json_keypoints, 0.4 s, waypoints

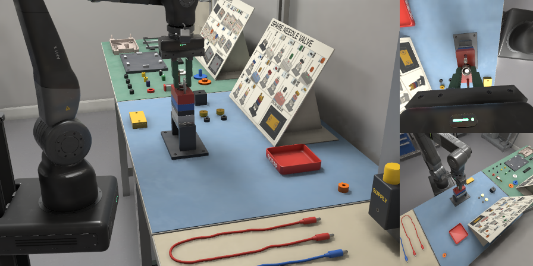R 366 99 181, 0 0 -100, -98 -20 0, 22. Base. Camera 363 -1150 598, 3 91 -41, 100 -4 -1
{"arm": {"points": [365.7, 98.7, 301.4, 386.5, 103.1, 181.4, 345.0, 94.7, 181.4]}, "base": [0.0, 0.0, 0.000]}

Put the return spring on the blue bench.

{"arm": {"points": [366.2, 97.8, 311.1, 385.7, 102.1, 191.2, 346.8, 94.2, 191.1]}, "base": [-0.1, 0.1, 0.000]}
